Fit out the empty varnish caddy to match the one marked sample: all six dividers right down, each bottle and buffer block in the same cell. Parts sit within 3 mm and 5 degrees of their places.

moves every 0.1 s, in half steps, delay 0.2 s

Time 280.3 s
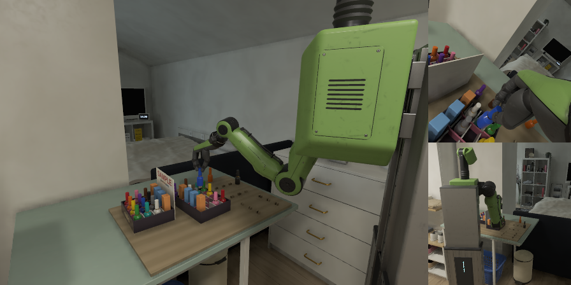C513 R489582480495600504424493565006t515537624i524559625m506557625r490543556e567574436

R498514500498500498500
R500504500
hold
hold
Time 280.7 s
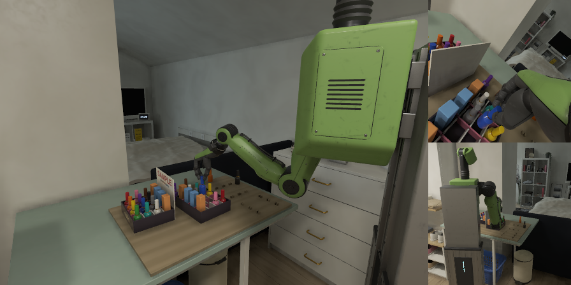C513 R489588479497600501425497566006t515537624i524559625m506557625r490543556e568575435

R502502502
R502506504
R502512502
R502518500
R502520498
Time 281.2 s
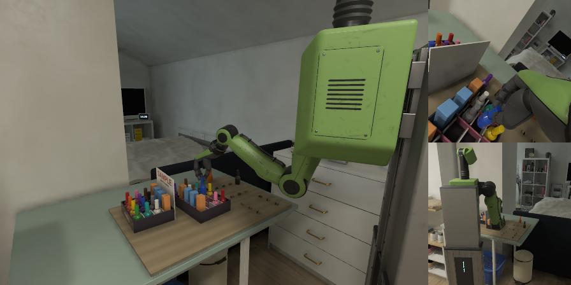C513 R490590479497600502425497566006t515537624i524559625m506557625r490543556e569575435

R500520498502498500500
R500522500502498502500
R500522500
R502520498
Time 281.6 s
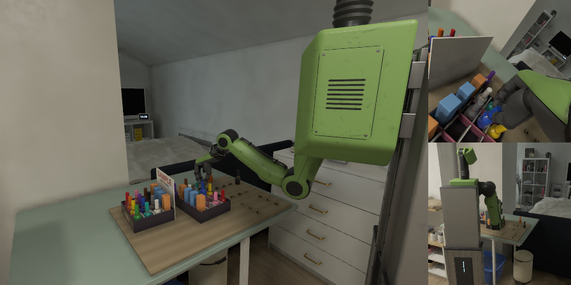C513 R490595479497600502424496565006t515537624i524559625m506557625r490543556e571575434

R500516498502498500500
R500510498t502509497i498493498m500496498
R500502498500500500500
hold
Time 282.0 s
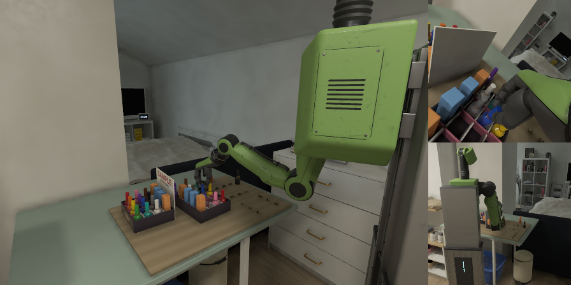C513 R490597479496600503423495564006t515537624i524559625m506557625r490543556e573576433

hold
R500500500502500502500
R498502500502500504500
R500504500
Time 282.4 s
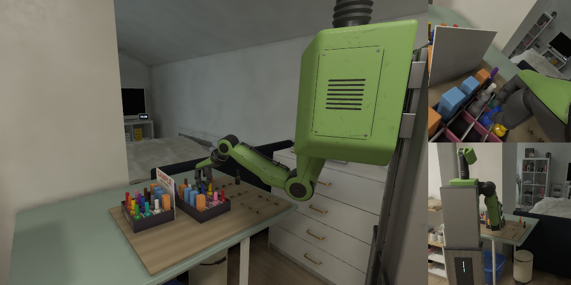C513 R490597479496600503424495564006t515537624i523559625m506556625r490543556e573576432

R500504500
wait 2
R500502500t501505499i500496499m500499500
Rt500501500i500500501m500499500
Rt500498500i500502500m500502500
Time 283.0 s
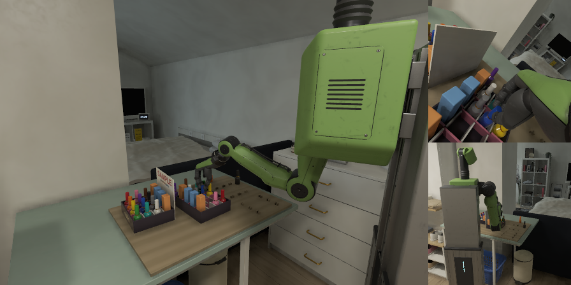C513 R490598479495600503424494564006t515537624i523559625m506556624r490543556e573576432

Rt500497500i499503500m500503500
Rt500496500i499504499m500504500
Rt500494500i500505499m500507500r500499502
Ri501503500r500498506
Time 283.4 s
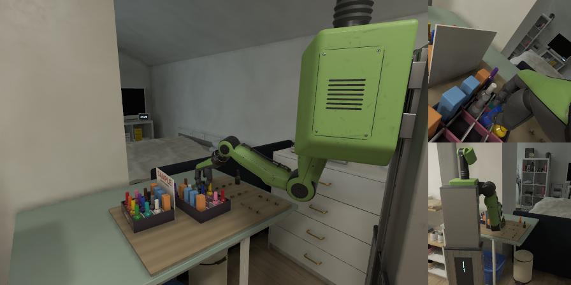C513 R490598479495600503424494564012t515534624i523562626m506559625r490543556e574576432

Rm500504500r500497507
Rr500498506
Rm500501501r500499505
R500492502498502500500
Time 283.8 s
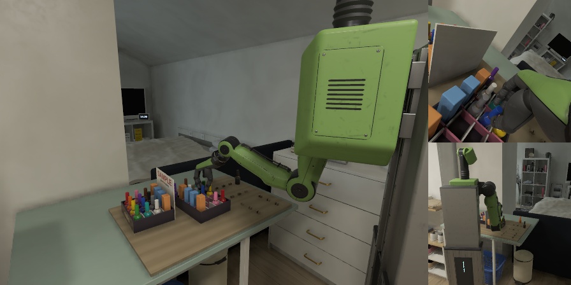C513 R490598479495600503424494564021t515529624i524565626m506564625r490540562e574576432

R500478504496506502500
R498472520498510502500t500495501i500505500m500505500
R500476548500514498500
R501482574503516494500t500495500
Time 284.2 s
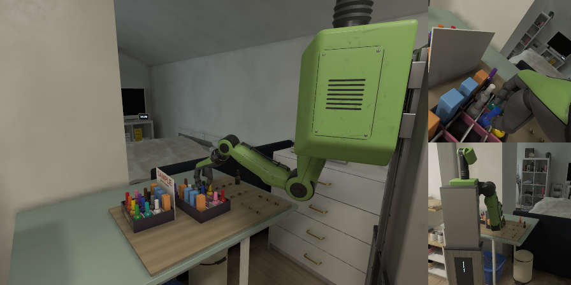C513 R490595480494600502426494567022t515529624i524565626m506565626r490540566e572575434

R504486593505518494500
R507492605507520495500
R508500609505522494500
R512504610503524494500
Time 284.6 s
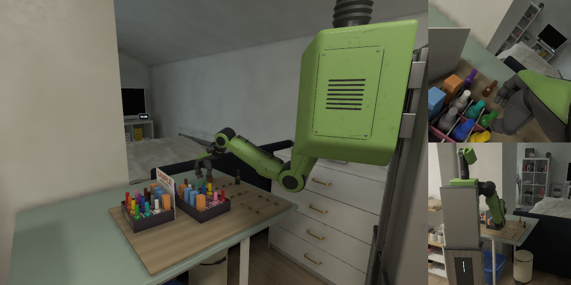C513 R490592500499600506437495577032t515524624i524570626m506570625r490540566e569570448

R514504610501524494500
R516504610498526498500
R518502610498530500500
R519498602498528502500
